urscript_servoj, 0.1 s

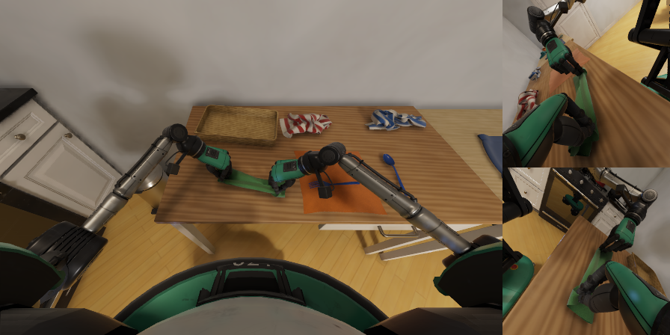R joints 20 44 -38 111 71 -65 -44, 370 -94 861, 1 3 -100, 14 99 3, 0, tips 15 40 125, 24 48 125, 7 49 126, -10 43 56, -22 42 51. L joints 25 30 -30 94 72 -83 -65, 420 103 858, 0 -3 -100, 7 100 -3, 0, tips 14 -41 124, 23 -44 123, 6 -47 126, -10 -43 56, -22 -42 51. Torso joints 330. Base. Head 0 52. Camera 95 0 1376, 58 0 -82, 0 -100 0
servoj([0.3452, 0.7685, -0.6695, 1.9454, 1.2372, -1.1366, -0.7734]) # right
rq_move(255) # right
set_thumb([0.015, 0.040, 0.125]) # right
set_index([0.024, 0.048, 0.125]) # right
set_middle([0.007, 0.049, 0.126]) # right
set_ring([-0.010, 0.043, 0.056]) # right
set_little([-0.022, 0.042, 0.051]) # right
servoj([0.4333, 0.5180, -0.5202, 1.6466, 1.2513, -1.4406, -1.1381]) # left
rq_move(255) # left
set_thumb([0.014, -0.041, 0.124]) # left
set_index([0.023, -0.044, 0.123]) # left
set_middle([0.006, -0.047, 0.126]) # left
set_ring([-0.010, -0.043, 0.056]) # left
set_little([-0.022, -0.042, 0.051]) # left
set_torso([0.330])
set_base([0.000, 0.000, 0.0000])
set_head([-0.0011, 0.9063])

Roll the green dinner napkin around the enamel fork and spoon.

servoj([0.3060, 0.7947, -0.6622, 1.9900, 1.1953, -1.0805, -0.7836]) # right
set_thumb([0.020, 0.078, 0.105]) # right
set_index([0.018, 0.032, 0.117]) # right
set_middle([0.003, 0.030, 0.115]) # right
set_little([-0.021, 0.041, 0.051]) # right
servoj([0.3931, 0.5393, -0.5121, 1.7038, 1.2244, -1.3926, -1.1533]) # left
set_thumb([0.020, -0.075, 0.106]) # left
set_index([0.018, -0.032, 0.117]) # left
set_middle([0.004, -0.030, 0.114]) # left
set_little([-0.021, -0.041, 0.051]) # left
set_head([0.0004, 0.9052])
